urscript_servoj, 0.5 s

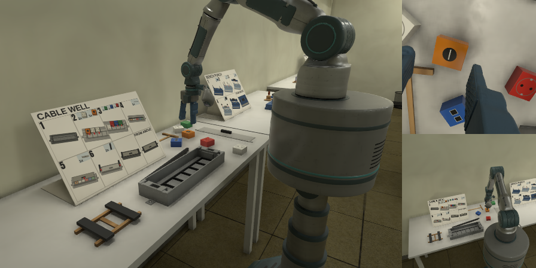R joints -2 59 93 0 29 -91, 614 23 90, 0 0 -100, -100 -5 0, 62. Torso joints 296. Base. Camera -299 871 469, 67 -66 -34, -70 -71 0
servoj([-0.0394, 1.0211, 1.6194, 0.0000, 0.5001, -1.5830])
rq_move(79)
set_torso([0.296])
set_base([0.000, 0.000, 0.0000])

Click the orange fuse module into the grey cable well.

servoj([-0.0378, 1.0475, 1.6044, 0.0000, 0.4894, -1.5845])
set_base([0.000, 0.000, -0.0001])
